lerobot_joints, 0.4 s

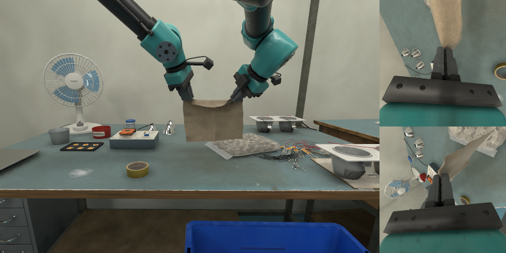R joints -9 65 38 22 57 19, 882 -62 220, 30 64 -71, -25 -66 -71, 2. L joints -16 47 90 -55 28 -25, 794 86 222, 50 -4 -86, -86 -15 -49, 2. Camera 223 -285 277, 82 52 -23, 53 -85 1
{"right_j1.pos": -9.0, "right_j2.pos": 65.3, "right_j3.pos": 37.9, "right_j4.pos": 21.5, "right_j5.pos": 57.3, "right_j6.pos": 19.0, "right_grip.pos": 3, "left_j1.pos": -16.2, "left_j2.pos": 47.0, "left_j3.pos": 89.6, "left_j4.pos": -55.0, "left_j5.pos": 28.1, "left_j6.pos": -24.9, "left_grip.pos": 2}

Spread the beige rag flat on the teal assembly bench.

{"right_j1.pos": -9.0, "right_j2.pos": 65.3, "right_j3.pos": 37.9, "right_j4.pos": 21.5, "right_j5.pos": 57.3, "right_j6.pos": 19.0, "right_grip.pos": 0, "left_j1.pos": -16.2, "left_j2.pos": 47.0, "left_j3.pos": 89.6, "left_j4.pos": -55.1, "left_j5.pos": 28.1, "left_j6.pos": -24.8, "left_grip.pos": 2}
